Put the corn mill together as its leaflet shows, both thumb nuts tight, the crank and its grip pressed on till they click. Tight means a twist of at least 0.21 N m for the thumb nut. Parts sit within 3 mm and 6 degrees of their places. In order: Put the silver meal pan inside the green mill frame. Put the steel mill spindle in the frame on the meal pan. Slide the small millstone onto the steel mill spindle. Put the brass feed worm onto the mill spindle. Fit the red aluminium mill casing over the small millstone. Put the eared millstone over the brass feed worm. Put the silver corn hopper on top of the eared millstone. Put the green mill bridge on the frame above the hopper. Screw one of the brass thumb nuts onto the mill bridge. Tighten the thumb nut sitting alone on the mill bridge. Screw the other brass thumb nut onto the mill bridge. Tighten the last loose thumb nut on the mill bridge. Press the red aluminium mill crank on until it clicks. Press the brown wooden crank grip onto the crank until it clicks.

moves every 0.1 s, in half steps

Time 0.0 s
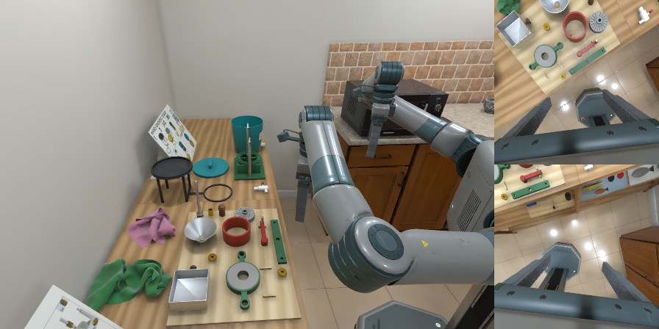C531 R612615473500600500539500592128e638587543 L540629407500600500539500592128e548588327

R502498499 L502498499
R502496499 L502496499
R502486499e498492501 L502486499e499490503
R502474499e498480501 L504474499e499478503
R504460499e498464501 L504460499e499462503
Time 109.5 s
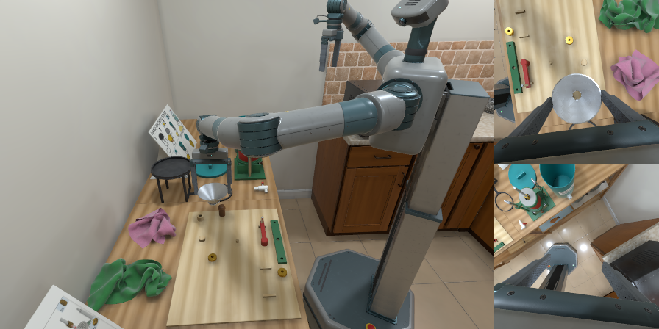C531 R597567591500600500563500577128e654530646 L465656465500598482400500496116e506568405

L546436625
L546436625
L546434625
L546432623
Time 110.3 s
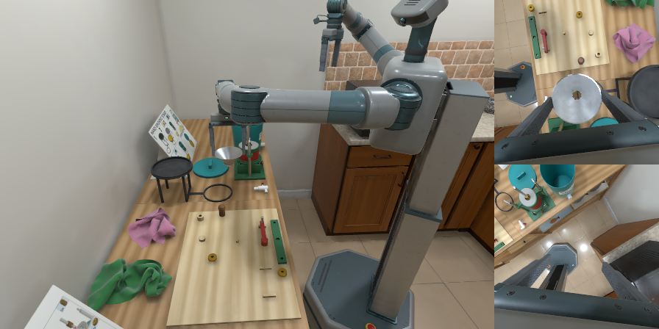C531 R597567591500600500563500577128e654529646 L479635505501598482400500496116e500558435

L546436621
L547436619
L546434621
L546432621
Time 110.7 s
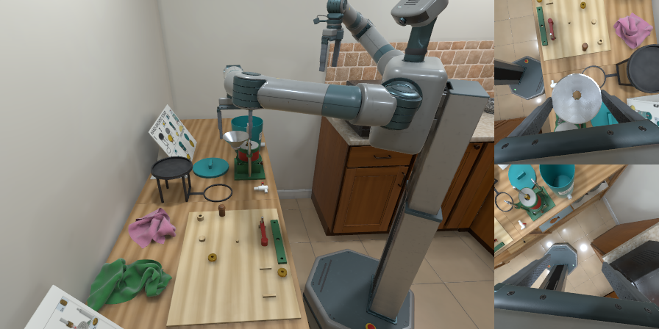C531 R597567591500600500563500577128e654529646 L486625525501598482400500496116e501554453

L546434621
L546434621
L546434621
L548436624
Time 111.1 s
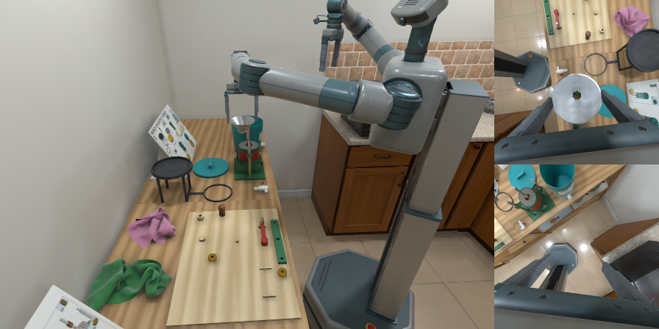C531 R597567592500600500563500577128e654529646 L493615546501598482400500496116e507548473

L546450621
L537496595
L526546563
L513588529
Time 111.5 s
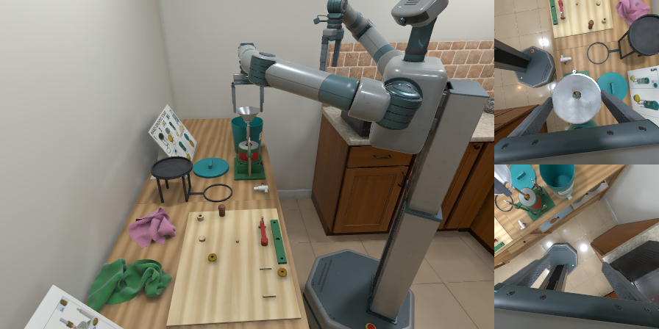C531 R598567592500600500563500577128e654529646 L500612563501598482400500496116e514548490

L505606509
L502604500
L502594498
L504574501
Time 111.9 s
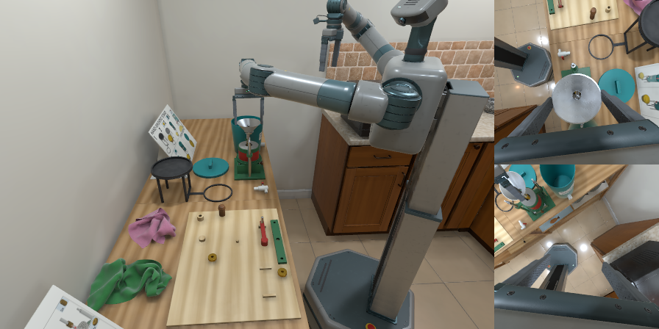C531 R597567591500600500563500577128e654529646 L500629564501598482400500496116e514557492

L506554501
L504532499
hold
L501504496
